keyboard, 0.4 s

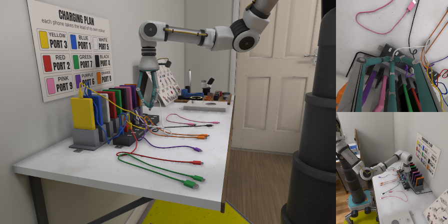R -80 203 908, -1 100 -1, -31 -2 -95, 0, tips 0 -11 197, 4 2 199, -2 2 199. Base. Camera 286, 0 25 97, 100 2 0

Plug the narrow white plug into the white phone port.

> z54
